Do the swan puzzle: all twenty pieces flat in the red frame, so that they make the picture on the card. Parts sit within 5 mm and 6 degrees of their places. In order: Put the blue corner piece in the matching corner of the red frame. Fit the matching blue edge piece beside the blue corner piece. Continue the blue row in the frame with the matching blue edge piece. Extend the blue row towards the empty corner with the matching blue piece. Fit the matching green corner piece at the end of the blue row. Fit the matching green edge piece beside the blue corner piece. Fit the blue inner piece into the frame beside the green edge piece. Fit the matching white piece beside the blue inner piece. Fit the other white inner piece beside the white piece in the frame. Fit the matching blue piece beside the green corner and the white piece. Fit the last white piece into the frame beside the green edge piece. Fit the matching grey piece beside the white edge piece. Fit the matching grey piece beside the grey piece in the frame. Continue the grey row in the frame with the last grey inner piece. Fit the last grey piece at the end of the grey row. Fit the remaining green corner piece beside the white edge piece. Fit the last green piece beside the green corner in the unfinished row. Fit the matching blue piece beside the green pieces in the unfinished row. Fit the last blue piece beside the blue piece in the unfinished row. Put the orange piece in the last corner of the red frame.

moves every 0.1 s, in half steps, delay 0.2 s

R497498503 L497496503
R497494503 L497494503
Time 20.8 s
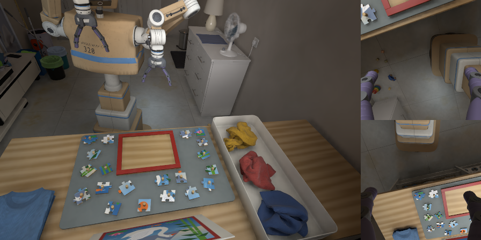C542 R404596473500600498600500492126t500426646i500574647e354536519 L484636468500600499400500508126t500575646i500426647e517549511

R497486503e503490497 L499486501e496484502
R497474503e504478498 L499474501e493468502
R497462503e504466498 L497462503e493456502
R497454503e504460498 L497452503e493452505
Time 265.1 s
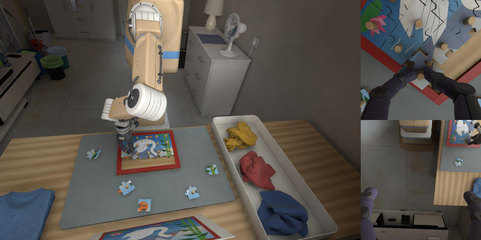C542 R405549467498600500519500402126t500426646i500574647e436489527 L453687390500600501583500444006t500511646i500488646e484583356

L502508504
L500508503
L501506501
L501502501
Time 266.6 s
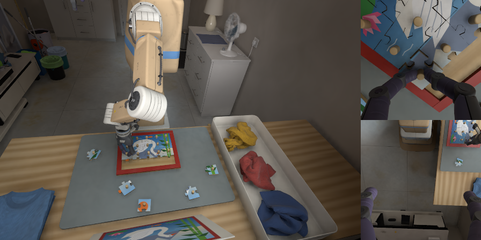C542 R405549467498600500519500402126t500426646i500574647e436489527 L453691390500600501583500445006t500511646i500488646e485586357

L501502501
L500502503
L500500503
hold
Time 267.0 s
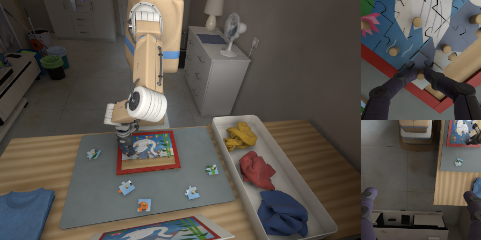C542 R405549467498600500519500402126t500426646i500574647e436489527 L453692390501600501583500444006t500511646i500488646e485586358

L501498501
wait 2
L501500501
L501502501
L502502504
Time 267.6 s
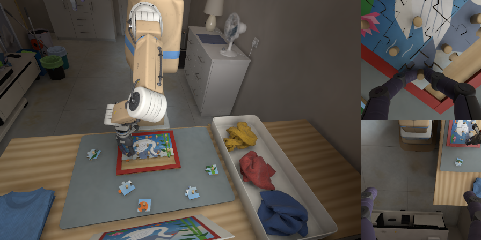C542 R405549467498600500519500402126t500426646i500574647e436489527 L453692390501600501583500444006t500511646i500488646e485586358

L502500504
hold
L501498501
hold
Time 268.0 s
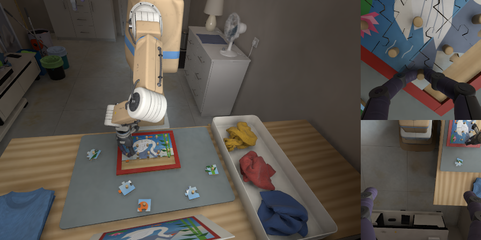C542 R405549467498600500519500402126t500426646i500574647e436489527 L453693390501600501583500444006t500511646i500488646e485587358

hold
Lt500495498i500507498
Lt500501500i500501500
Lt500502500i500498500
Lt500504500i500496500
Lt500510500i500490500
Lt500511500i500489500
Lt500509500i500489500
Li500492500
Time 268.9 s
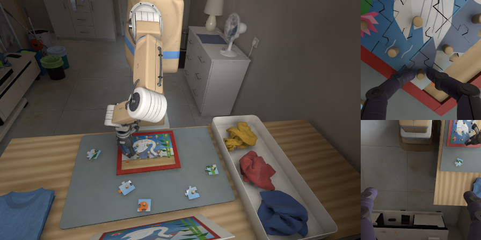C542 R405549467498600500519500402126t500426646i500574647e436489527 L453693390501600501583500444024t500521646i500480646e485587358

Lt500499500
L500494503i500502500
L500488503t500494498i500509498
L501480501t500492498i500515497
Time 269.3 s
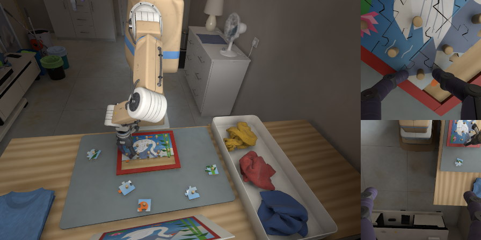C542 R405549467498600500519500402126t500426646i500574647e436489527 L453693390501600501583500444033t500524646i500474646e485587358

L501474501t500492498i500513497
L501470501t500503502i500496502
L501470501t500506502
L501476501500498500500
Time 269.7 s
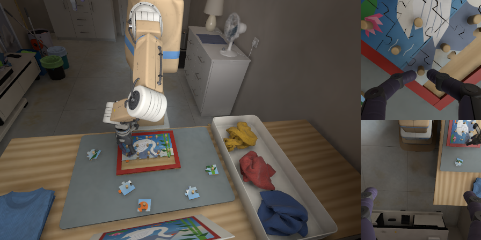C542 R405549467498600500519500402126t500426646i500574647e436489527 L453688390501600501583500444014t500517644i500486644e485584356

L503484503
Li500499500
hold
L501496501
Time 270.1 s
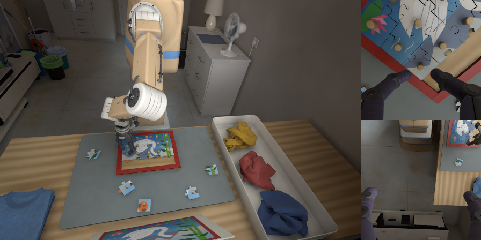C542 R405549467498600500519500402126t500426646i500574647e436489527 L453685390500600501583500445028t500522646i500478647e485582356

hold
L506496503
L514496502
L530498500
L548498495
L565498494500502500500
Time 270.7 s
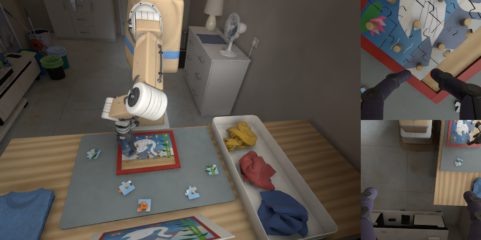C542 R405549467498600500519500402126t500426646i500574647e436489527 L455685390501600501583500445028t500523646i500478647e486580355

L579496493
L583496491
L583496491
L585496492
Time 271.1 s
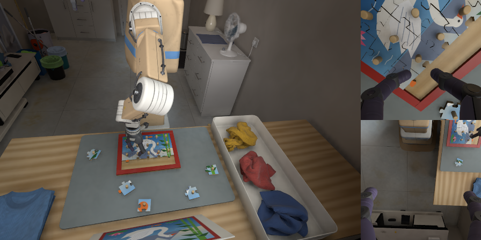C542 R405549467498600500519500402126t500426646i500574647e436489527 L469685388501600501583499444028t500523646i500478647e491572353

L585496492
L586498491499502501500
L586498491
L586496491
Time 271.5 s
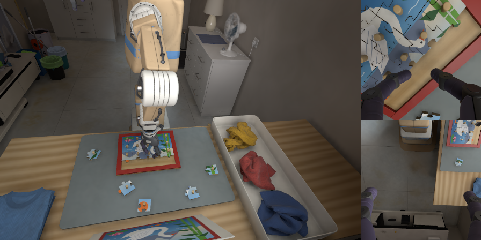C542 R405549467498600500519500402126t500426646i500574647e436489527 L487685386501600501583499444028t500523646i500478647e494566352

L586496491
L586498491
L585500492
L586498494499502501500
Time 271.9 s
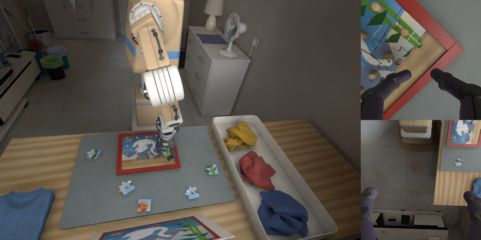C542 R405549467498600500519500402126t500426646i500574647e436489527 L505685383501600501582500443028t500523646i500478647e498566353

L587498492
L586498494
L589498494500500500500
L586496494
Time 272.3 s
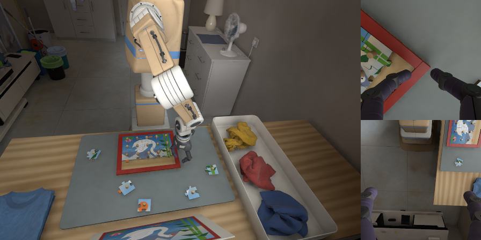C542 R405549467498600500519500402126t500426646i500574647e436489527 L522685381500600501582500442028t500523646i500478647e504569356

L587496492
L586496491
L586496491499502499500
L582496493
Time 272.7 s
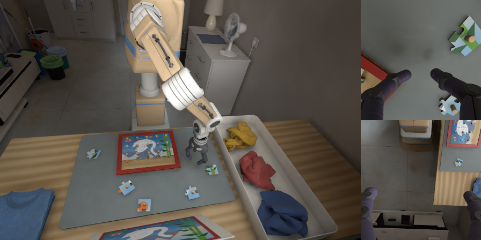C542 R405549467498600500519500402126t500426646i500574647e436489527 L541685379500600501582500442028t500523646i500478647e512572361

L573496493
L556498494e527522530
L535502497
L517508499
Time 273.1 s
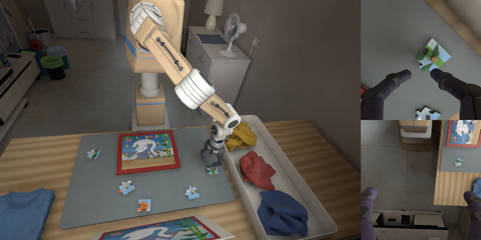C542 R405549467498600500519500402126t500426646i500574647e436489527 L557685377500600501581500442028t500523646i500478647e520576367

L507514501
L500520500
L499522501
L499522501
